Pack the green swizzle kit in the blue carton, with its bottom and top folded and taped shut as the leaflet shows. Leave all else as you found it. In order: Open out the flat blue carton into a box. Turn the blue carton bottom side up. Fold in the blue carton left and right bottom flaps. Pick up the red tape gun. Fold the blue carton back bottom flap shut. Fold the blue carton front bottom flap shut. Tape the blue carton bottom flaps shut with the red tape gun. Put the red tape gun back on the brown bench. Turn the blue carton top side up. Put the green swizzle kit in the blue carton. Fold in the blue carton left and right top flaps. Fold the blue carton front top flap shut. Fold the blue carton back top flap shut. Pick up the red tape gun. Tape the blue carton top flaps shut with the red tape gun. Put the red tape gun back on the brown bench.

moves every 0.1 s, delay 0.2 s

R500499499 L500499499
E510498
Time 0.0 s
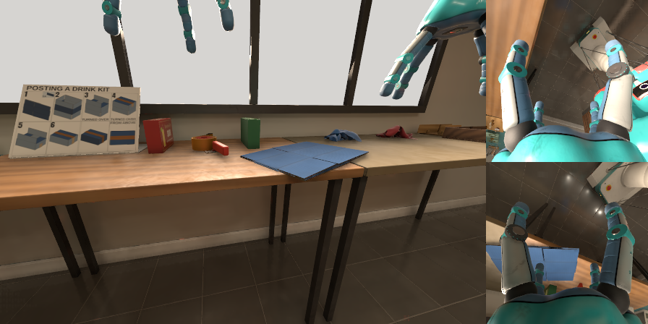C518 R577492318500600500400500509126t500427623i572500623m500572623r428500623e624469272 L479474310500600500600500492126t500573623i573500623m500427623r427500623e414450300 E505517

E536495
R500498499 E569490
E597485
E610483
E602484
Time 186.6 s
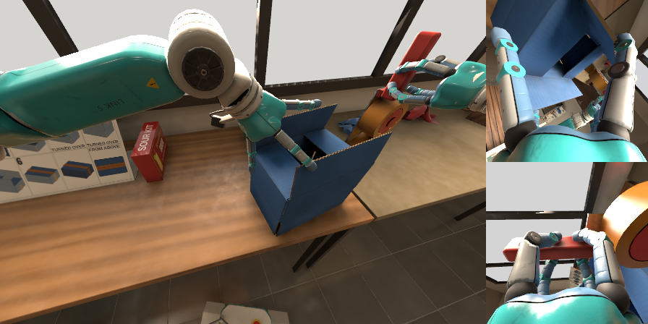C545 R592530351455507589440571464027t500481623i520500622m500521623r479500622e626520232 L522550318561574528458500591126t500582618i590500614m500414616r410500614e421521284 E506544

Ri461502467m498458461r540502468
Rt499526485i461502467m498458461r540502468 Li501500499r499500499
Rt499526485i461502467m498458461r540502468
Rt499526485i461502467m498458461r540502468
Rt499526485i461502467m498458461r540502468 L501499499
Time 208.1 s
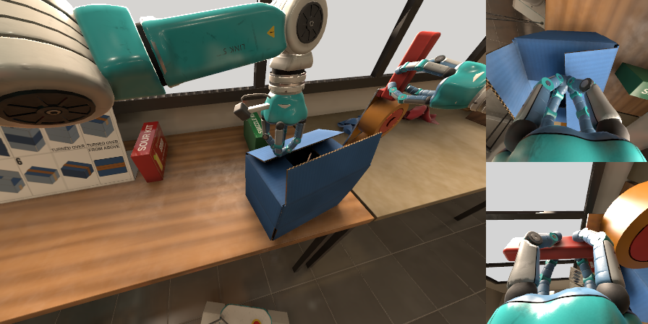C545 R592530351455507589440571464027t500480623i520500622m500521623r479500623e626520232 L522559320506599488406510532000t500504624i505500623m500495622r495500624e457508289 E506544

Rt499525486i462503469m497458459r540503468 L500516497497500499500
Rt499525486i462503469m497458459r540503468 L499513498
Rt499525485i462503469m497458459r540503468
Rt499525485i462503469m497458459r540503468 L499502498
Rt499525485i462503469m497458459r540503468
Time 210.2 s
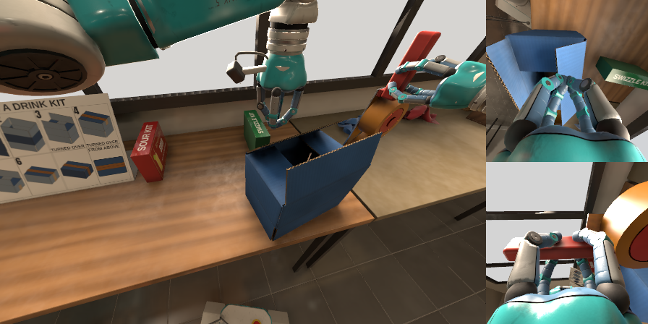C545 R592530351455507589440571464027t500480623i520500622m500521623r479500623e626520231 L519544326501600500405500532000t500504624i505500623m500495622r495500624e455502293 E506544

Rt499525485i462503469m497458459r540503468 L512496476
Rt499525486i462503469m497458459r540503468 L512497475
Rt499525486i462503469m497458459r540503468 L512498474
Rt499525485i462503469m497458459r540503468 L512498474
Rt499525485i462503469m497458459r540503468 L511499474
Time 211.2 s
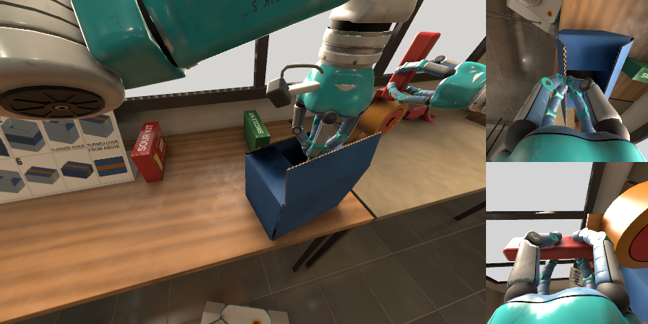C545 R592530351455507589440571464027t500480623i520500622m500521623r479500623e626521232 L531543302500600500405500532000t500504624i505500623m500495622r495500624e461506288 E506544

Rt499525485i462503469m497458459r540503468
Rt499525486i462503469m497458459r540503468
Rt499525486i462503469m497458459r540503468
Rt499525485i462503469m497458459r540503468 L500499498
Rt499525485i462503469m497458459r540503468 L501502495
Rt499525485i462503469m497458459r540503468 L502506492
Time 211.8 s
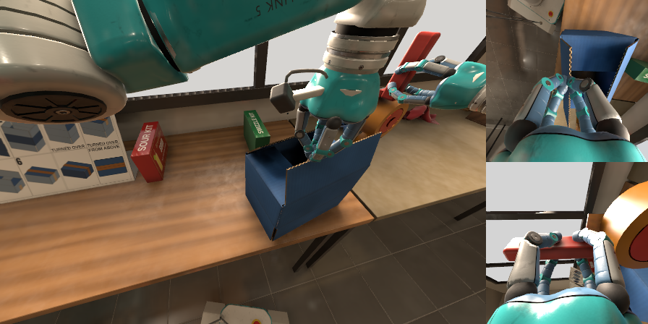C545 R592530351455507589440571464027t500480623i520500622m500521623r479500623e626521232 L531544301500600500405500532000t500504624i505500623m500495622r495500624e462507287 E506544

Rt499525486i462503469m497458459r540503468 L502506494
Rt499525486i462503469m497458459r540503468 L501505497
Rt499525485i462503469m497458459r540503468 L498503502
Rt499525485i462503469m497458459r540503468 L496502505
Rt499525485i462503469m497458459r540503468 L496501506502500501500
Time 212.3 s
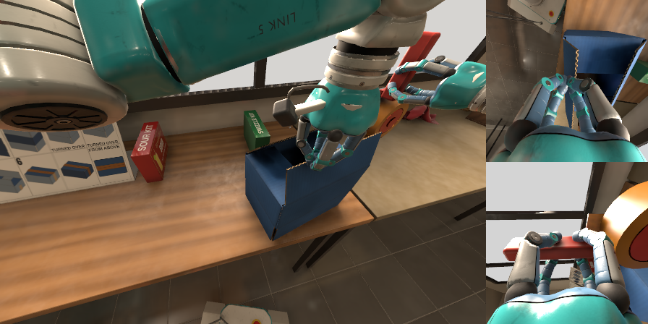C545 R592530351455507589440571464027t500480623i520500622m500521623r479500623e626521232 L532547299500600500405500532000t500504624i505500623m500495622r495500624e462508286 E506544

Rt499525486i462503469m497458459r540503468 L496501506503500502500
Rt499525486i462503469m497458459r540503468 L496502508504500502500
Rt499525485i462503469m497458458r540503468 L496503509505500502500
Rt499525485i462503469m497458459r540503468 L495505509507500503500
Rt499525485i462503469m497458459r540503468 L495506508508500504500
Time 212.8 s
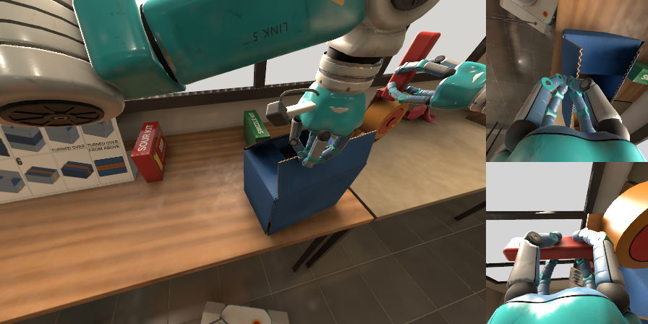C545 R592530351455507589440571464027t500480623i520500622m500521623r479500623e626521232 L530549303498600504405497532000t500504624i505500623m500495622r495500624e461508287 E506544

Rt499525485i462503469m497458459r540503468 L496507507508500504500
Rt499525485i462503469m497458458r540503468 L496507506508500504500
Rt499525485i462503469m497458458r540503468 L497504503
Rt499525485i462503469m497458459r540503468
Rt499525485i462503469m497458459r540503468
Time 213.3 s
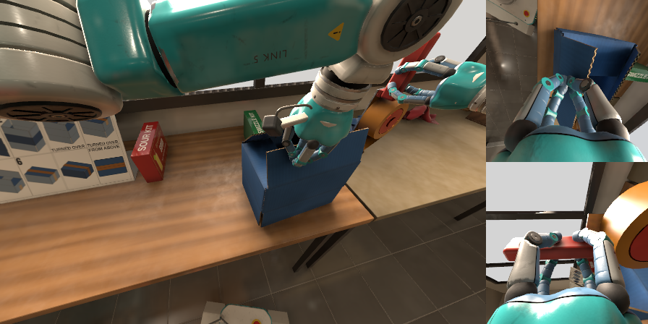C545 R592530351455507589440571464027t500480623i520500622m500521623r479500623e626521232 L528553308491598518406486531000t500504624i505500623m500495622r495500624e461507287 E506544

Rt499525485i462503469m497458459r540503468
Rt499525485i462503469m497458458r540503468 L500496499
Rt499525485i462503469m497458458r540503468 L500490498
Rt499525485i462503469m497458459r540503468 L500484497
Rt499525485i462503469m497458459r540503468 L499482498499501499500
Rt499525485i462503469m497458459r540503468 L498484499497502499500
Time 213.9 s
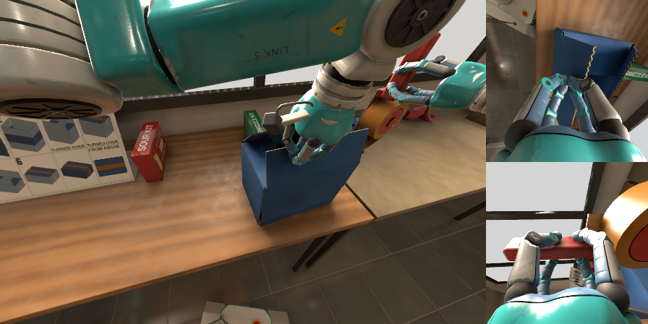C545 R592530351455507589440571464027t500480623i520500622m500521623r479500623e626521232 L528551308491598518406486531000t500504624i505500623m500495622r495500624e461506288 E506544

Rt499525485i462503469m497458458r540503468 L497486500496503498500
Rt499525485i462503469m497458458r540503468 L496488501495504498500
Rt499525485i462503469m497458459r540503468 L495491503494504498500
Rt499525485i462503469m497458459r540503468 L494494505492505497500
Rt499525485i462503469m497458459r540503468 L494495505491506496500
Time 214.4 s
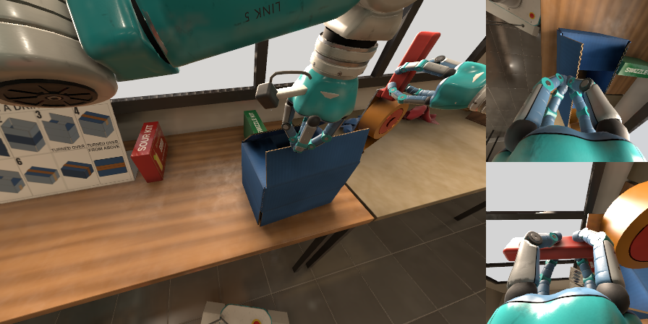C545 R592530351455507589440571464027t500480623i520500622m500521623r479500623e626521232 L526544308495599512407491537000t500504624i505500623m500495622r495500624e459504290 E506544

Rt499525485i462503469m497458458r540503468 L494496505492505496500
Rt499525485i462503469m497458458r540503468 L496496502495503498500
Rt499525485i462503469m497458459r540503468
Rt499525485i462503469m497458459r540503468
Rt499525485i462503469m497458459r540503468
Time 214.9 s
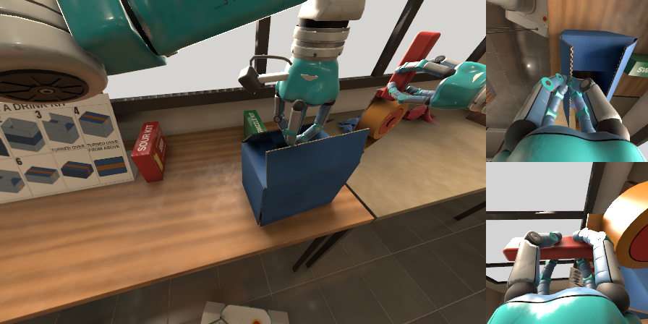C545 R592530351455507589440571464027t500480623i520500622m500521623r479500623e626521232 L524543310500600499410501544000t500504624i505500623m500495622r495500624e455504292 E506544

Rt499525485i462503469m497458459r540503468 Lt500470473i462500460m500536462r540500457
Rt499525485i462503469m497458459r540503468 Lt500481483i473500475m500525477r529500473
Rt499525486i462503470m497458459r540503468 Lt500504496i498500494m500501495r503500493
Rt499525486i462503470m497458459r540503468 Lt500518500i517500500m500483501r483500499
Rt499525485i462503469m497458459r540503468 Lt500518501i518500501m500482502r482500500
Rt499525485i462503469m497458459r540503468
Rt499525485i462503469m497458459r540503468 Li508500501
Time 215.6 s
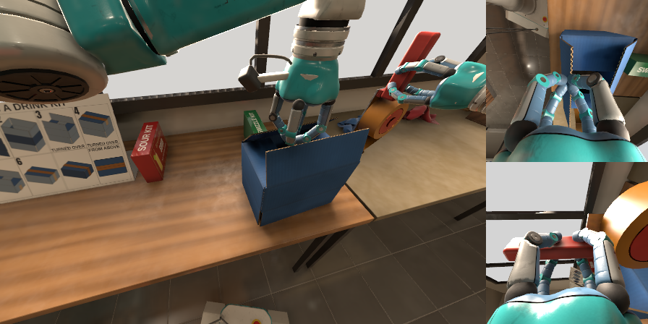C545 R592530351455507589440571464027t500480623i520500622m500521623r479500623e626521232 L524543310500600500410500544013t500514622i512500621m500488621r488500621e455504292 E506544

Rt499525486i462503470m497458459r540503468
Rt499525486i462503470m497458459r540503468 L500499499
Rt499525485i462503469m497458459r540503468 L499504498
Rt499525485i462503469m497458459r540503468 L499509497
Rt499525486i462503470m497458459r540503468 L499512497
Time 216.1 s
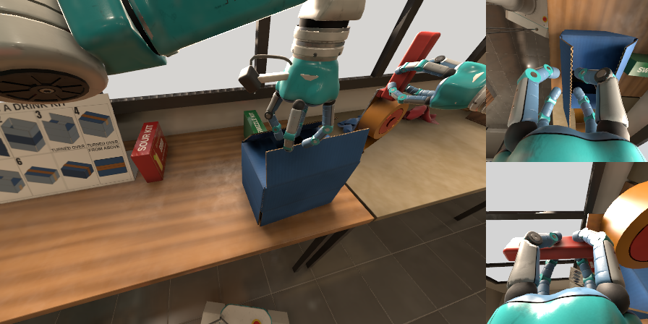C545 R592530351455507589440571464027t500480623i520500622m500521623r479500623e626521232 L524543310500600500410500544034t500524623i524500623m500477623r476500623e455504292 E506544

Rt499525486i462503470m497458459r540503468 L500513497
Rt499525486i462503470m497458459r540503468 L500512497
Rt499525485i462503469m497458459r540503468 L500510497
Rt499525485i462503469m497458459r540503468
Rt499525486i462503470m497458459r540503468 L500500498
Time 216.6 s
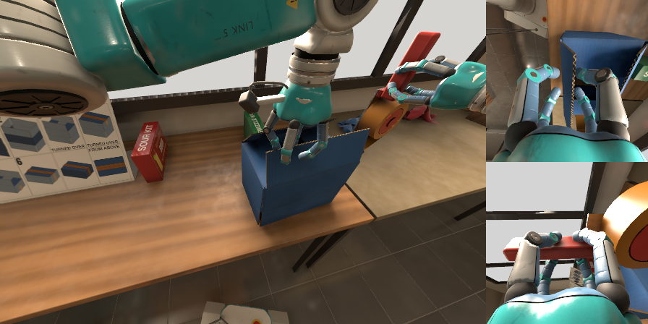C545 R592530351455507589440571464027t500480623i520500622m500521623r479500623e626521232 L524551309500600499410500544034t500524623i524500623m500476623r476500623e455507290 E506544

Rt499525486i462503470m497458459r540503468
Rt499525486i462503470m497458459r540503468
Rt499525485i462503469m497458459r540503468 Lt500495500i495500500m500505500r504500500
Rt499525485i462503469m497458459r540503468
Rt499525486i462503470m497458459r540503468 Lt500495500m500505500r504500500
Rt499525486i462503470m497458459r540503468 Lt500495500i495500500m500505500r505500500
Rt499525486i462503470m497458459r540503468 Lt500495500i495500500m500505500
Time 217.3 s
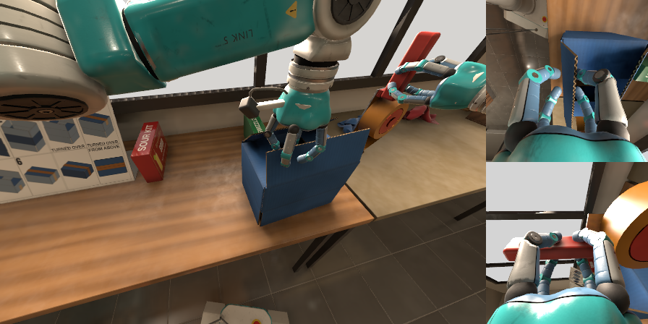C545 R592530351455507589440571464027t500480623i520500622m500521623r479500623e626521232 L524552309500600500410500544028t500521623i521500623m500479623r478500623e455507290 E506544

Rt499525485i462503469m497458458r540503468 Lt500495500i495500500m500505500r505500500
Rt499525485i462503470m497458459r540503468 Lt500494500i495500500m500505500r505500500
Rt499525486i462503470m497458459r540503468 Lt500494500i495500500m500505500r505500500
Rt499525486i462503470m497458459r540503468 Lt500494500i495500500m500505500r505500500
Rt499525486i462503470m497458459r540503468 Lt500494500i495500500m500506500r505500500
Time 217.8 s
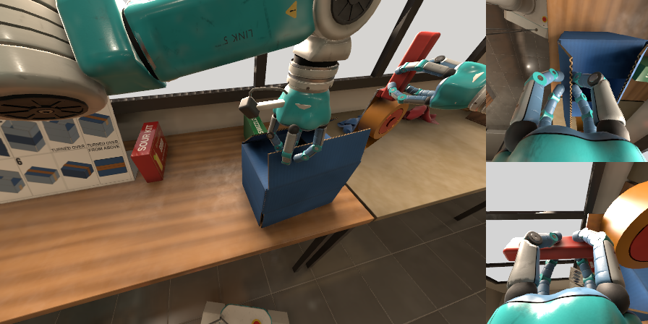C545 R592530351455507589440571464027t500480623i520500622m500521623r479500623e626521232 L524552309500600500410500544014t500514624i515500623m500486623r484500623e455507290 E506544

Rt499525485i462503470m497458459r540503468 Lt500499499m500506500r505500500
Rt499525485i462503470m497458459r540503468 Li500500499m500501499r506500500
Rt499525486i462503470m497458459r540503468 Lt500493496i492500496m500508495r506500496
Rt499525486i462503470m497458459r540503468 Lt500487494i485500492m500514491r513500492
Rt499525485i462503470m497458459r540503468 Lt500483491i479500487m500521487r518500487
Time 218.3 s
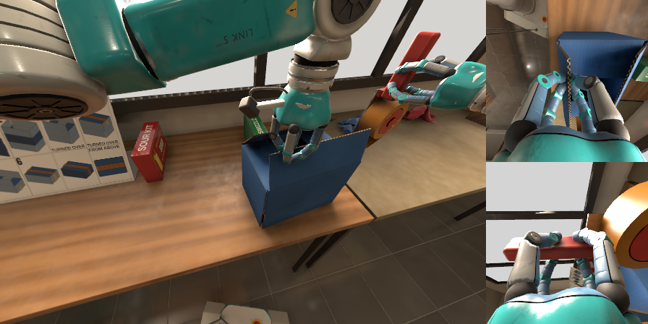C545 R592530351455507589440571464027t500480623i520500622m500521623r479500623e626521232 L524551309500600500410500544007t500510624i511500624m500490625r489500624e455507290 E506544

Rt499525485i462503470m497458459r540503468 Lm500521487r518500488
Rt499525485i462503470m497458459r540503468
Rt499525486i462503470m497458459r540503468
Rt499525486i462503470m497458459r540503468
Rt499525485i462503470m497458459r540503468
Rt499525485i462503470m497458459r540503468
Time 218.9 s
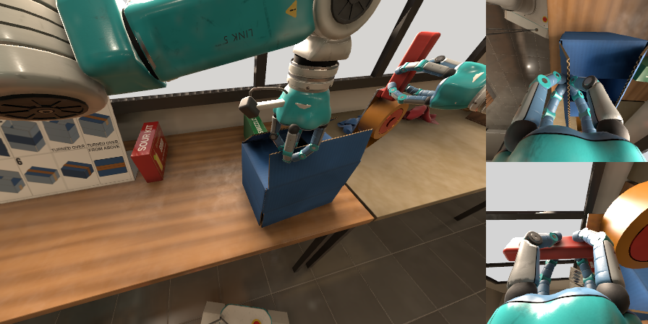C545 R592530351455507589440571464027t500480623i520500622m500521623r479500623e626521232 L524552309500600499410501544003t500508623i510500623m500491623r491500622e455507290 E506544

Rt499525485i462503470m497458459r540503468
Rt499525485i462503470m497458459r540503468
Rt499525486i462503470m497458459r540503468 L499499500
Rt499525486i462503470m497458459r540503468
Rt499525485i462503470m497458459r540503468
Rt499525485i462503470m497458459r540503468
Rt499525485i462503470m497458459r540503468
Rt499525485i462503470m497458459r540503468
Rt499525485i462503470m497458459r540503468 L501499499
Rt499525485i462503470m497458459r540503468 L503499498501499500500
Rt499525485i462503470m497458459r540503468 L505499496501498500500
Rt499525485i462503470m497458459r540503468 L507499495501497500500m501521486r517500489
Rt499525485i462503470m497458459r540503468 L508499495500496500500t500486492m501520487
Rt499525485i462503470m497458459r540503468 L508499495500496500500m501520487
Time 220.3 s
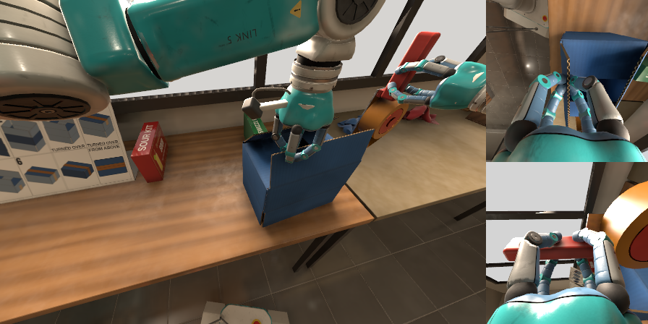C545 R592530351455507589440571464027t500480623i520500622m500521623r479500623e626521232 L525552309500600500409500543003t500508623i509500623m500491623r491500622e456507290 E506544

Rt499525485i462503470m497458459r540503468 L508499494501496500500m501520487
Rt499525485i462503470m497458459r540503468 L508499494501497500500m501520487
Rt499525485i462503470m497458459r540503468 L507500494500497500500m501521487
Rt499525485i462503470m497458459r540503468 L507500494500496500500m501520487
Rt499525485i462503470m497458459r540503468 L507500495m501520487r516500490
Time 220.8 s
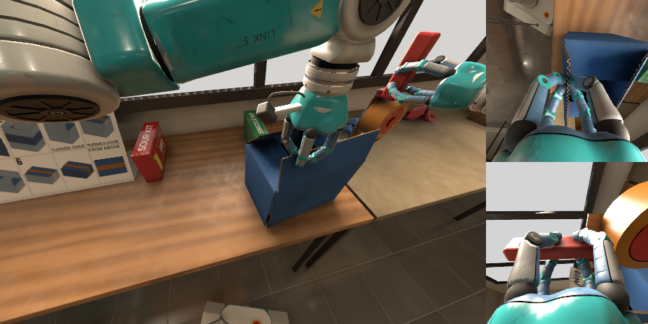C545 R592530351455507589440571464027t500480623i520500622m500521623r479500623e626521232 L529551307500600500407500537003t500508623i509500623m500491623r492500622e460507288 E506544

Rt499525485i463503470m497458459r540503468 L507500496501497500500m502520487
Rt499525485i463503470m497458459r540503468 L505500497m502520487
Rt499525485i463503470m497458459r540503468 Lm502520487
Rt499525485i463503470m497458459r540503468 Li482500489m502520487
Rt499525485i463503470m497458459r540503468 Lm502520487
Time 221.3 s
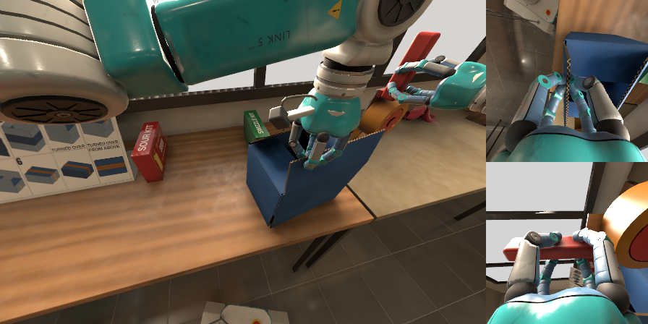C545 R592530351455507589440571464027t500480623i520500622m500521623r479500623e626521232 L532552305500600500405500533003t500508623i509500623m500491623r492500622e462507287 E506544

Rt499525485i463503470m497458459r540503468 Li483500489m502520487
Rt499525485i463503470m497458459r540503468 Lt500493497i491500496m501510495r508500496
Rt499525485i463503470m497458459r540503468 Lt500501500i501500500m500499500r499500500
Rt499525485i463503470m497458459r540503468 Lt500502500i502500500m500498500r498500500
Rt499525485i463503470m497458459r540503468 Lt500503500i503500500m500497500r497500500
Rt499525485i463503470m497458459r540503468 Lt500503500i503500500m500496500r496500500
Rt499525485i463503470m497458459r540503468 Lt500509499i509500500m500491500r491500500
Rt499525485i463503470m497458459r540503468 Lt500510499m500491500r491500500
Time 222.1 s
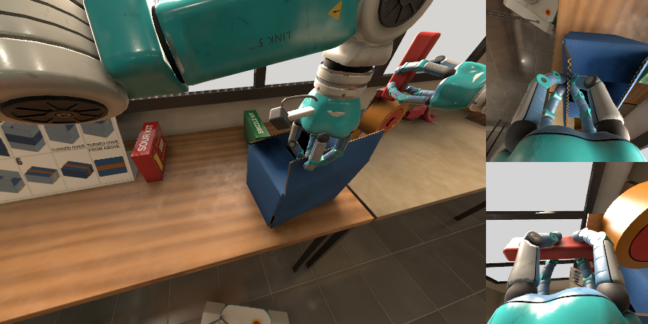C545 R592530351455507589440571464027t500480623i520500622m500521623r479500623e626521232 L532552305500600500405500532008t500510624i511500623m500489623r489500622e463507287 E506544

Rt499525485i463503470m497458459r540503468 Lt500506499i505500500m500495500
Rt499525485i463503470m497458459r540503468 Lt500501500r498500501
Rt499525485i463503470m497458459r540503468
Rt499525485i463503470m497458459r540503468 L500493498
Rt499525485i463503470m497458459r540503468 L499486498r501500500
